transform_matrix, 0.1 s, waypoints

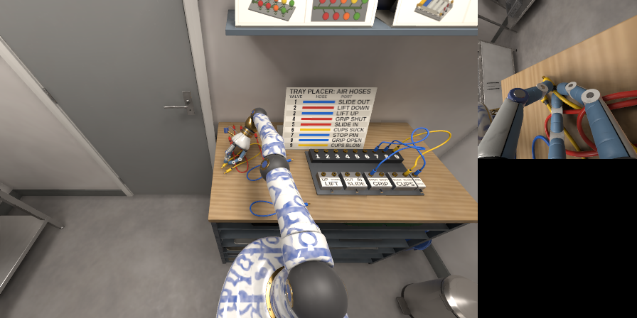R 604 200 21, -45 55 -70, 45 -54 -71, 7, tips 0 -16 149, 8 3 147, -8 4 146. Base. Head 0 50. Camera 17 151 733, 64 0 -77, 0 -100 0
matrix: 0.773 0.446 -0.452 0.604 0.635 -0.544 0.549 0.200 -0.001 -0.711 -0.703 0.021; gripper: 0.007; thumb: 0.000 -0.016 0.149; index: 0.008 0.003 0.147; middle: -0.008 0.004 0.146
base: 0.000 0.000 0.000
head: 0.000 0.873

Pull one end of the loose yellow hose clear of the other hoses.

matrix: 0.772 0.450 -0.449 0.604 0.636 -0.549 0.543 0.202 -0.002 -0.705 -0.709 0.029; gripper: 0.000; thumb: 0.000 -0.013 0.148; index: 0.006 0.002 0.145; middle: -0.001 -0.002 0.142
head: -0.003 0.871
